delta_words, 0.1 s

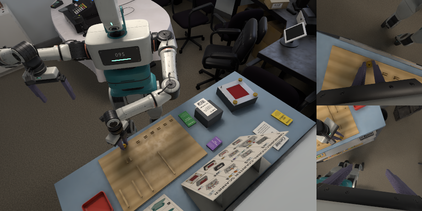R -522 624 574, 0 100 0, -100 0 -8, 128. L -255 904 456, -1 100 0, 44 0 90, 23. Base. Camera 930, -6 78 62, 100 7 0

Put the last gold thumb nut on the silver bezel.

L up 5 ccw 1 close 12 B500500500
